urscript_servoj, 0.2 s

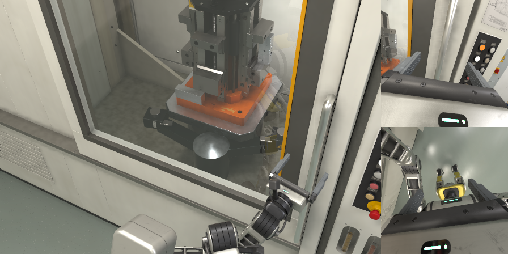R joints 139 10 -78 77 -42 115 -96, 279 0 1362, 0 0 -100, 0 -100 0, 110. L joints 74 -12 -12 87 128 75 20, 602 207 1443, 82 56 16, 56 -83 0, 110. Torso joints 455. Camera 115 -474 2421, 16 69 -71, 96 -28 -5
servoj([2.4320, 0.1665, -1.3580, 1.3454, -0.7381, 2.0047, -1.6721]) # right
rq_move(0) # right
servoj([1.2879, -0.2090, -0.2092, 1.5236, 2.2335, 1.3070, 0.3540]) # left
rq_move(1) # left
set_torso([0.455])

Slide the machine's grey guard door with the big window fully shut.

servoj([2.4325, 0.1652, -1.3581, 1.3421, -0.7385, 2.0061, -1.6731]) # right
servoj([1.2825, -0.2152, -0.2169, 1.5390, 2.2265, 1.3216, 0.3487]) # left
rq_move(0) # left
